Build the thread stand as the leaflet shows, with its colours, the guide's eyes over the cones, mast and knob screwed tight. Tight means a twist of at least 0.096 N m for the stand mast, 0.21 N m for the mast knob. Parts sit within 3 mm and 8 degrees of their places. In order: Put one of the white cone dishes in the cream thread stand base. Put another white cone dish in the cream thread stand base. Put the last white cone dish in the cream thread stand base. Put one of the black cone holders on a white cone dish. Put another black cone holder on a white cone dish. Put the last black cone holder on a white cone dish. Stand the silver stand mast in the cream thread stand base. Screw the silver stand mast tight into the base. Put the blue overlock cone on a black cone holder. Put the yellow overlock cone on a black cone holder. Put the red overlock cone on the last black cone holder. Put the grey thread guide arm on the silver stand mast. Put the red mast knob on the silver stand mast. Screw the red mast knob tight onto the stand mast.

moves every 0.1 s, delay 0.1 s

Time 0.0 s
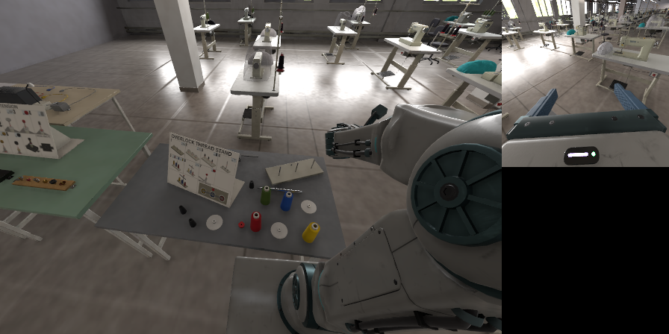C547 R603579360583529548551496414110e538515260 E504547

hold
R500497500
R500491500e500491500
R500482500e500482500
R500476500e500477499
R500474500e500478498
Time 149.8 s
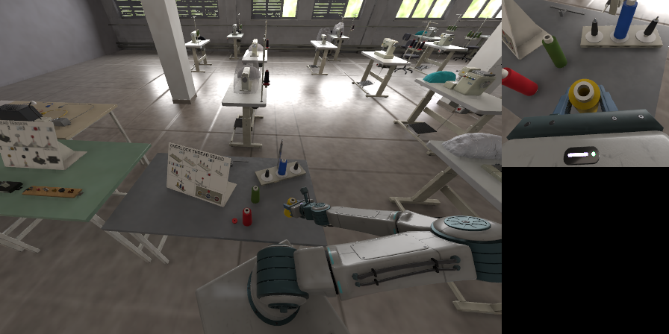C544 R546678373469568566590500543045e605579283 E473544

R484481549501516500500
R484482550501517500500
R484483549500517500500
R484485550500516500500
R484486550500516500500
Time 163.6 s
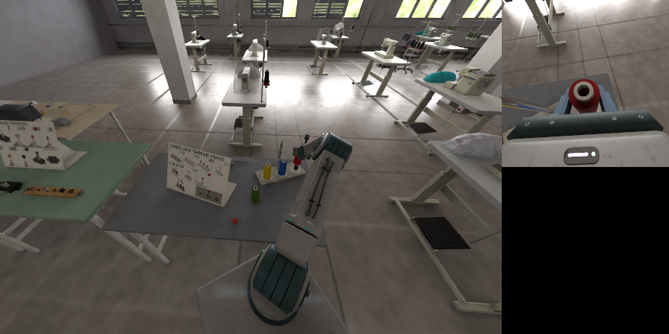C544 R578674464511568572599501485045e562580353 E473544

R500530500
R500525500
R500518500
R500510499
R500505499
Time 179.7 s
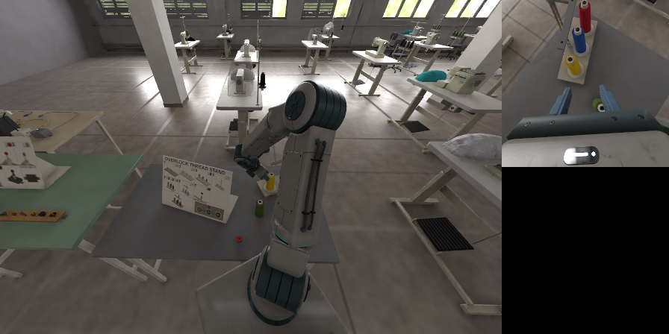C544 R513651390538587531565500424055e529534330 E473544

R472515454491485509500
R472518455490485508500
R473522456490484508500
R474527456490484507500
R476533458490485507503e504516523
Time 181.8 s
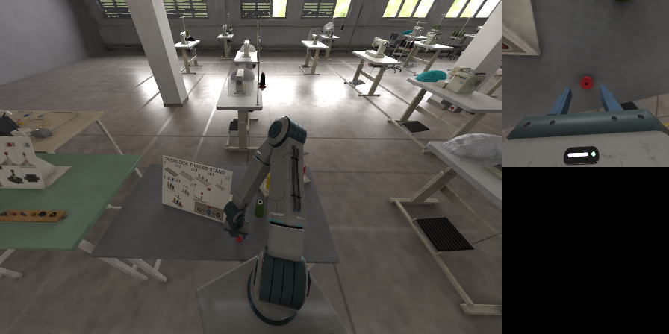C544 R482700337500600500598500479054e525568360 E473544

R501511499
R501517499
R501520499
R501518500
R501514500
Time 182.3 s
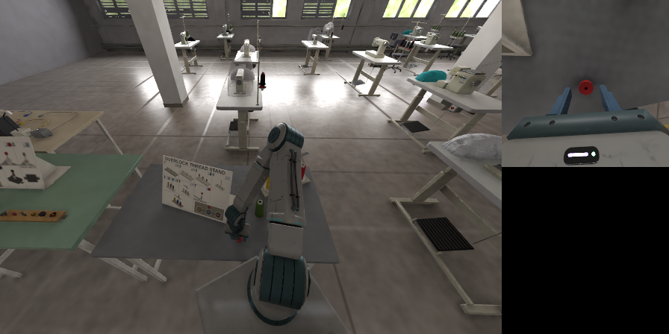C544 R483708337500600500598500479054e526576364 E473544

R500509500
R500504500e504508502
R500501501e504504501
Re502501500
hold
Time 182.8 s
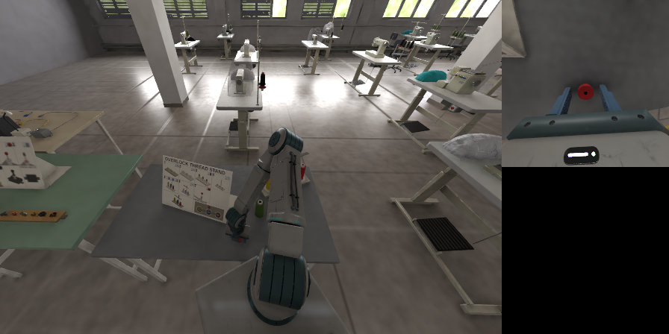C544 R483711337500600500598500479054e527582366 E473544

R500500499500500500460
R500500499500500500460
R500500500500500500460
R500500500500500500471
R500500500
hold
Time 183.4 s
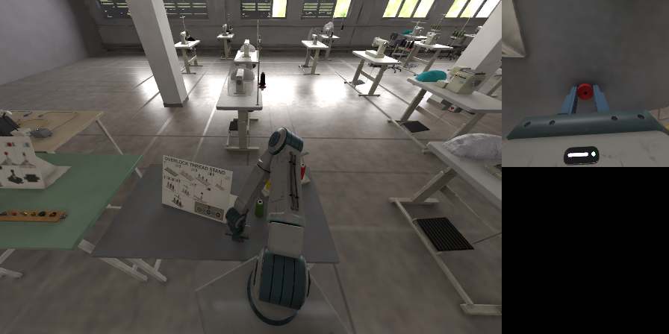C544 R483711337500600500598500479029e527582366 E473544

hold
R500495500
R501487501
R503475504
R505464508
R509456514
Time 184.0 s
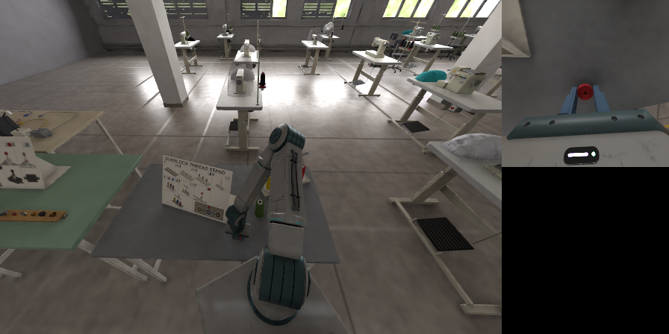C544 R483707337500600500598500479029e527575363 E473544

R512452518e504436459
R514450521e509441455
R514451523e518452455
R515452524e528465457
R516453524e533475461
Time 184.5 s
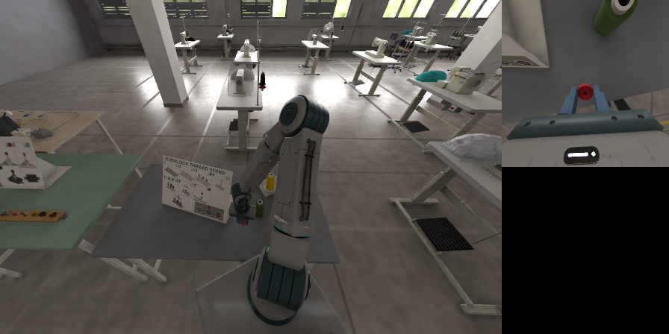C544 R489680347500600501598500479029e531545342 E473544

R518455527e534483465
R520458530
R522462534
R524466537
R526472541
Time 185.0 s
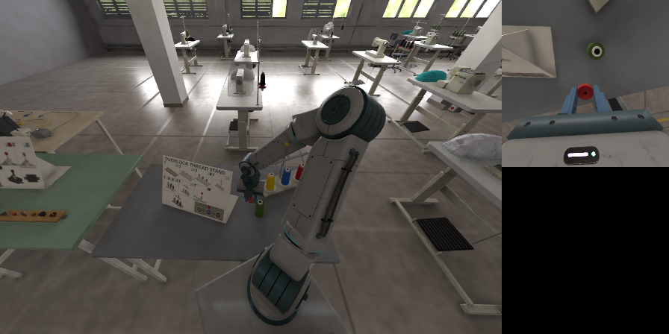C544 R498659360500600501598500479029e547535324 E473544

R527477543
R528483545
R529487546
R530490547e517521515
R531492547
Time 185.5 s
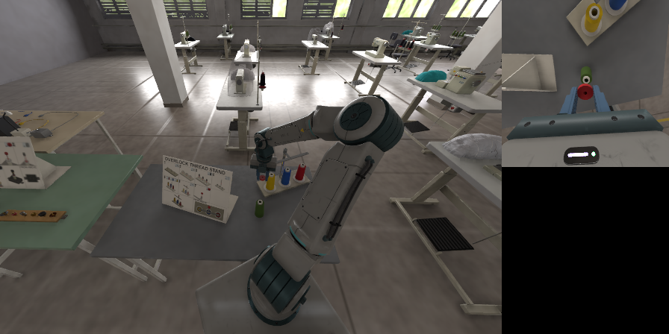C544 R513645385500600500598500479029e557540324 E473544

R531493547
R530492547
R529491547
R529489547
R529486546
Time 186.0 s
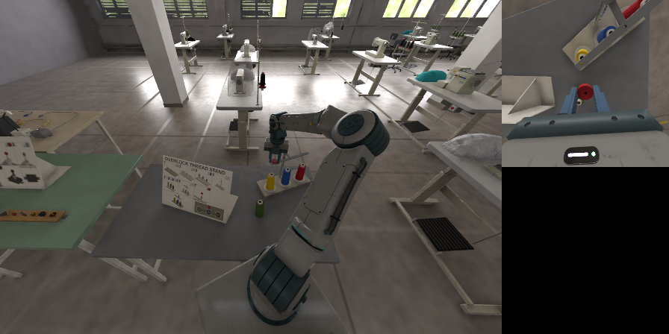C544 R530641410500600500598500479029e562552334 E473544

R528484545
R527483544
R526484542
R522492535
R516500527
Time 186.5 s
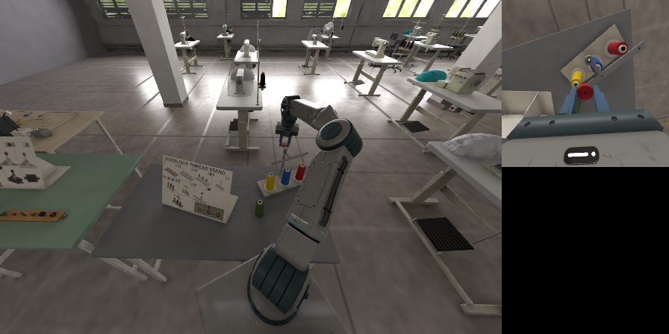C544 R545633434500600500598500479029e558565347 E473544

R510505515500499499500
R504507506
hold
R500501500
hold
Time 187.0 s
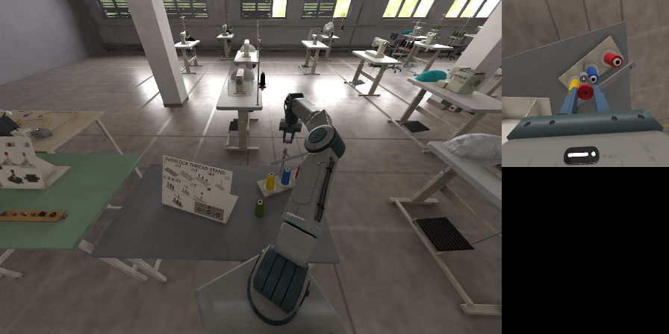C544 R549634441501600500598499480029e554573354 E473544

R500500500
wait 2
R500504501
R500509501
R499514502
R499517502
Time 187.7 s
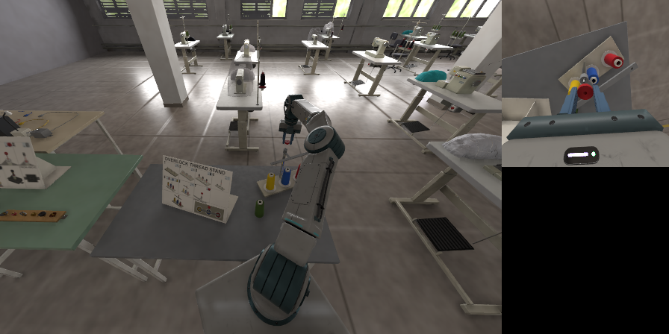C544 R549637442501600500598499480029e555574354 E473544

R499517502
R500514501
R501509501
R501506500
R500504500
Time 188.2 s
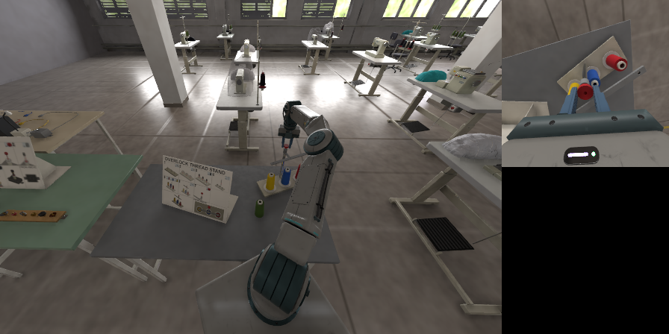C544 R549644443501600500598499480029e555577355 E473544

hold
R500504500
R500504500500500500500
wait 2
R499503501
R498503501
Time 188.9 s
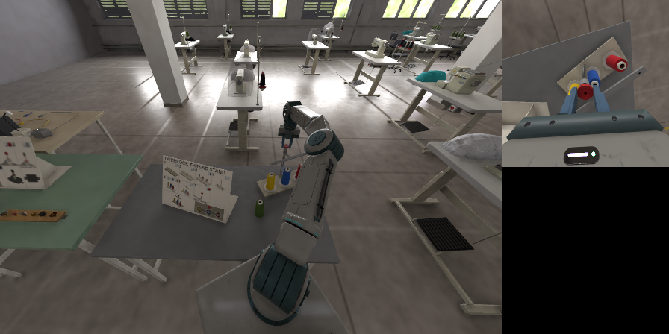C544 R549644443500600501598500480029e556577355 E473544

R498503500
hold
R499503499
R499503498
R500503498
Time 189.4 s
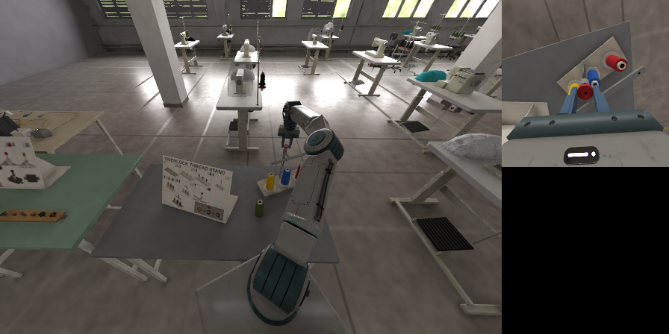C544 R549644443501600500598499480029e555577355 E473544

R501503498
R502503499
R502503500
R502503501
R501503502
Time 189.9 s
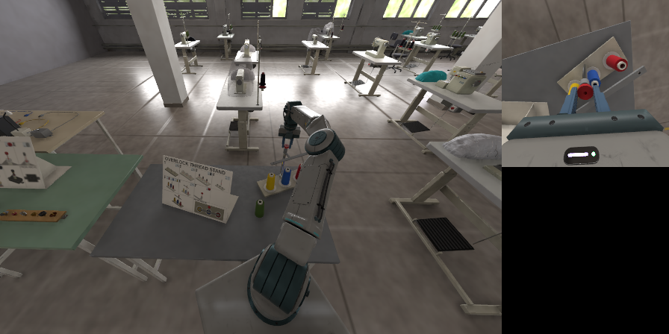C544 R550644442500600501598500480029e556577355 E473544

hold
R500503503
R499503503
R498503502
R497503500
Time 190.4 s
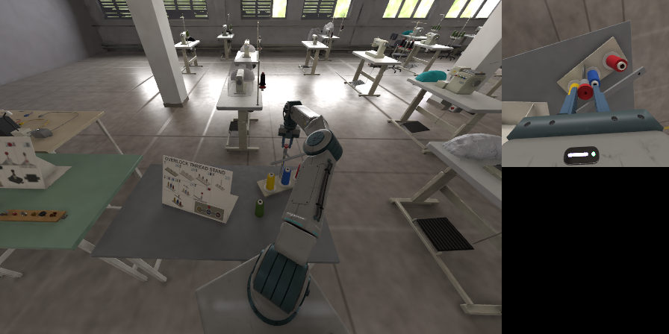C544 R549644443500600500598500480029e555578356 E473544

R497503499
R497503498
R497503497
R499503496
R501503497
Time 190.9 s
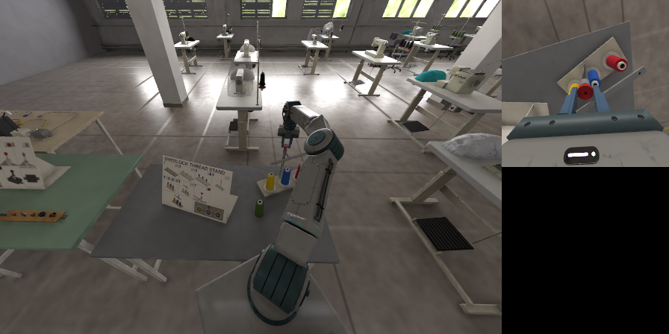C544 R549644443501600501598499480029e555576355 E473544

R503500499
R504499500
R504499501
R504499502
R503500503
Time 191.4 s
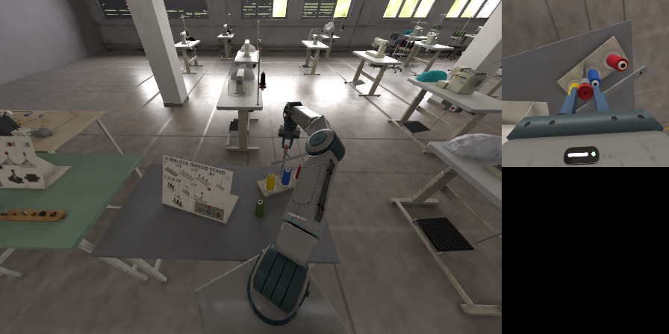C544 R549645442500600500598500480029e556577355 E473544

R502500504
R501500504
R500500504
R498500503
R497500502
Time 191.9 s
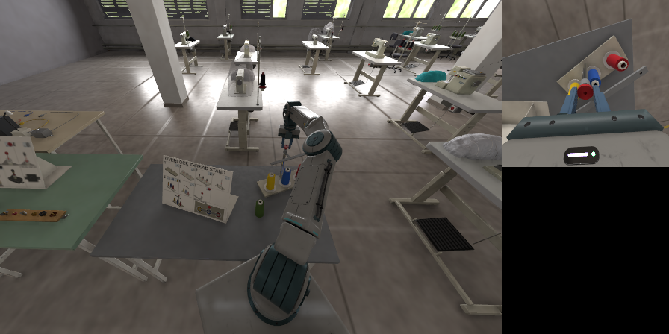C544 R549645443500600499598500480029e555578356 E473544

R497500500
R498499498
R498500499
R499500500
R500501501
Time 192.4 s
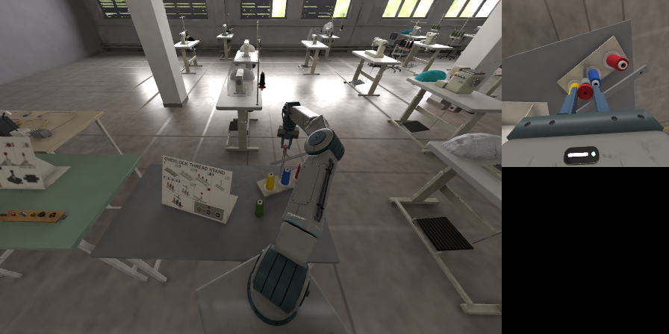C544 R548645442501600500598499480029e555577355 E473544

R501501501
R502501501
hold
R501501500
R502501500
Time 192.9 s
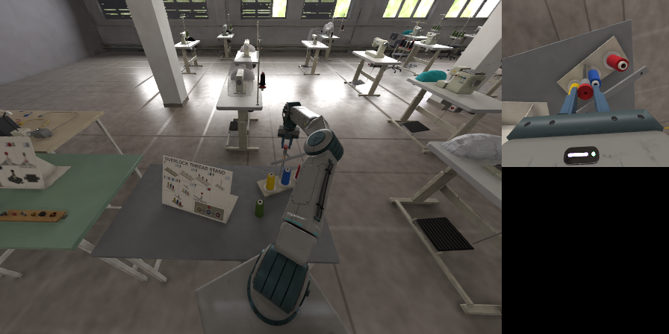C544 R549645443500600500598500480029e555577355 E473544

hold
hold
hold
R500501500
R500502500
R500502501
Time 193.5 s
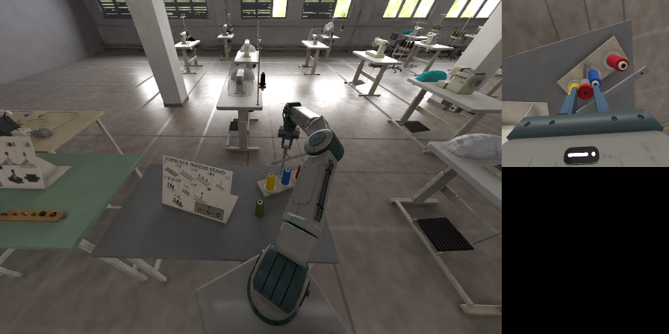C544 R549645442500600500598500480029e556577355 E473544

R500501501
R500502501
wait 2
R500502501500512500500
R500502501500526500500
R500502501500538500500
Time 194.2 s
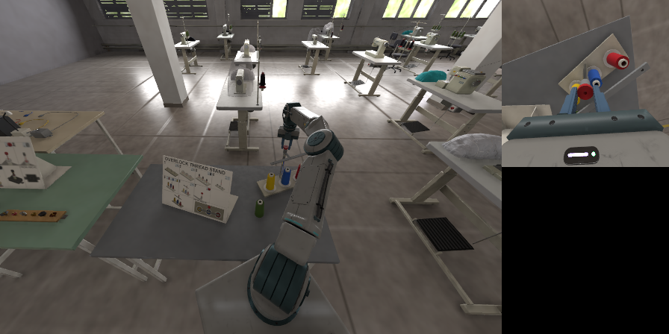C544 R549646443500600500595500469029e555577355 E473544

R501502501500546500500
R501502501500550500500
R501502501500550500500
R501502500500550500500
R501502500501550500500
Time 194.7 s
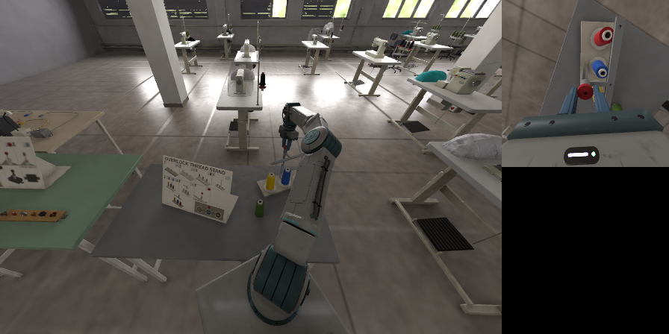C544 R549646443500600500540500408029e553575356 E473544

R501502500500551500500
R501502500500551500500
R501502500500550500500
R501502500501549500500e502499499
R501502499501543500500
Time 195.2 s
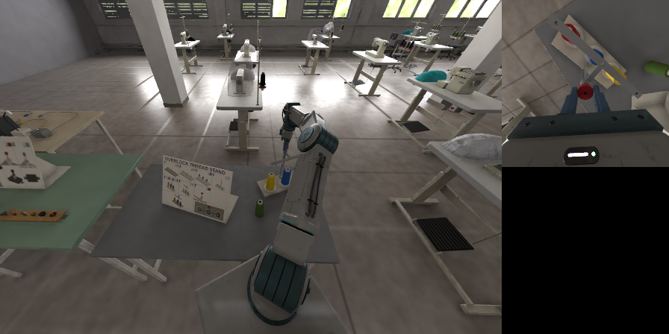C544 R549646443500600500460500408029e549573356 E473544

R501501499500533500500
R501501499500519500500
hold
hold
hold
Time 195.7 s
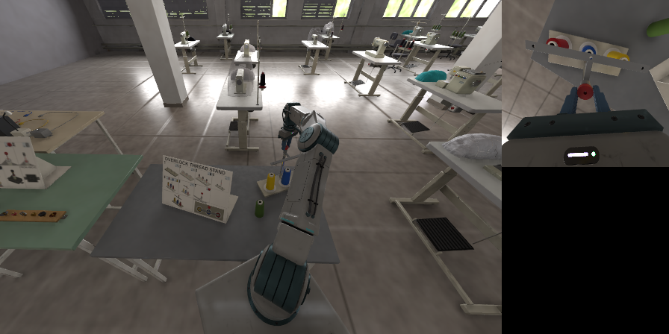C544 R549646443500600500422500438029e550572356 E473544

R501501499500500500514
hold
hold
R499500500
R499500500500493499500
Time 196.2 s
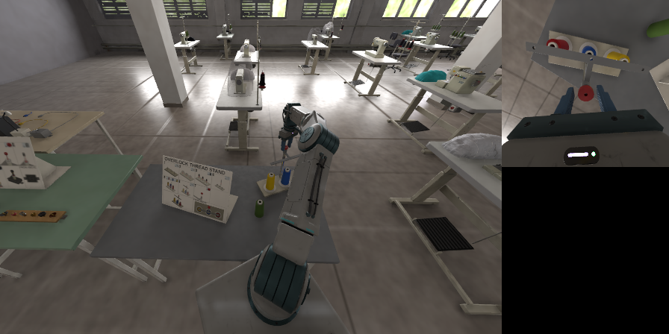C544 R549646443500600500422500438043e550572356 E473544

R499500500500480499500
R499500500500465500500
R499500500500454500500
R500500500500447500500
R501500500500445500500
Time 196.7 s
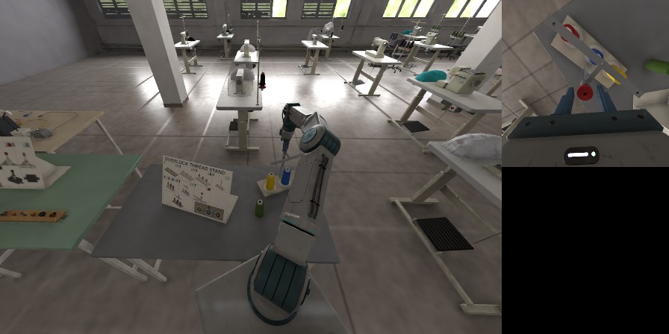C544 R549646443500600500467500406043e551574355 E473544

R501500500500445500500
R501500500500445500500
R500500500500444500500
R500500500500444500500
R500500500500445500500
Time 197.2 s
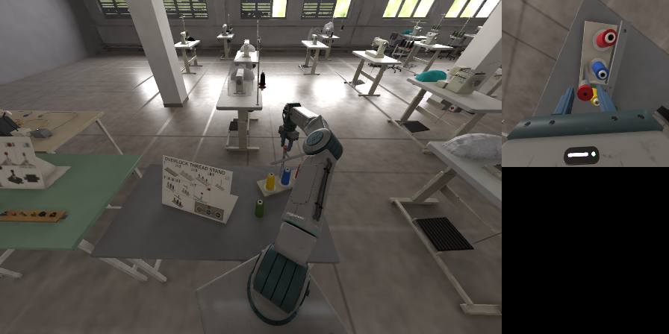C544 R549646443500600500563500423043e555577355 E473544

R500500500500445500500
R500500500501445500500
R500500500501445500500
R500500500500445500500
R500500500500444499500
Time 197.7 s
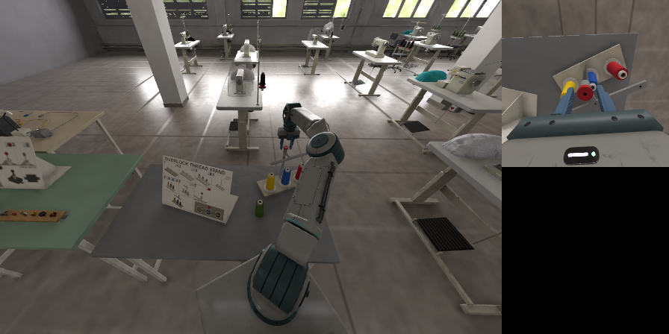C544 R549646443500600500599500513043e557580355 E473544

R500500500500444499500
R500500499500445500500
R500500500500445500500
R500500500500445500500
R499500500500444500500
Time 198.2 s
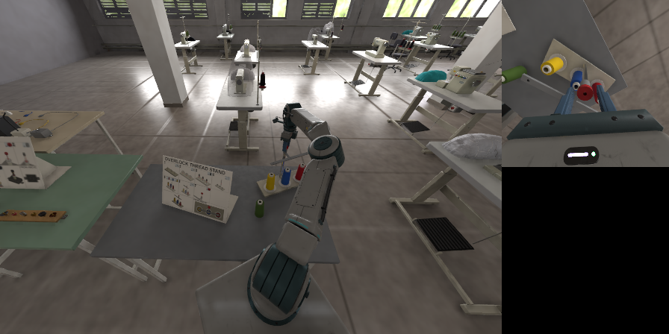C544 R549646443500600500541499591043e559583355 E473544

R500500500500444500500
R500500500500445500500
R500500500500445500500
R500500500500450499500
R500500500500458499500
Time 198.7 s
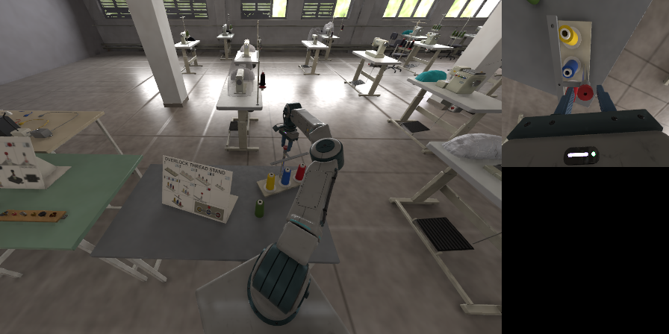C544 R549646443500600500452500588043e561586355 E473544

R500500500500471500500
R500500500500487500500
hold
hold
R499500500500500500460
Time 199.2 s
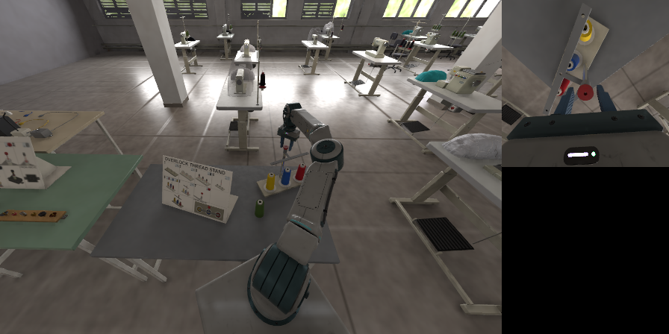C544 R549646443500600501420500560043e561587355 E473544

R500500500500500500460
R500500500500500500469
hold
R500500500500507500500
R500500500500520500500
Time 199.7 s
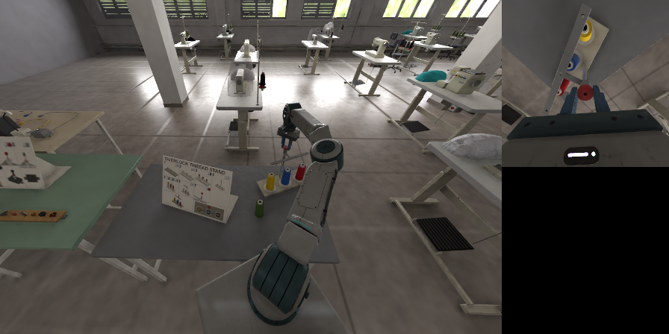C544 R549646443500600500420500560028e561587355 E473544

R500500500500535500500
R500500500500547500500
R499500500500553501500e499498500
R499500500500555501500
R500500500500555501500
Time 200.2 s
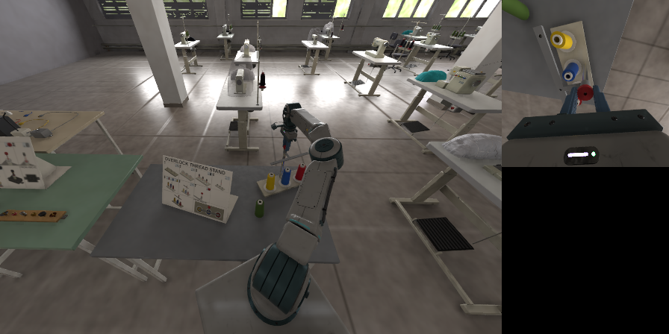C544 R549646443501600500474500596028e560585356 E473544

R499500500500556500500
R499499500500556500500
R500499500500555500500
R499499500500555500500
R500499500501556500500
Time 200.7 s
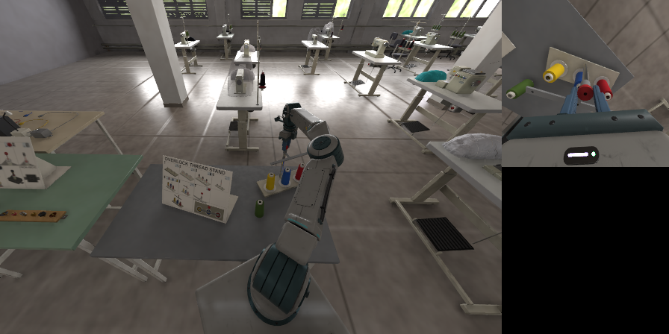C544 R549646443500600500575500566028e559582355 E473544

R500499500501556500500
R500499501500555501500
R500499501500555500500
R499499501501555500500
R500499501501556500500
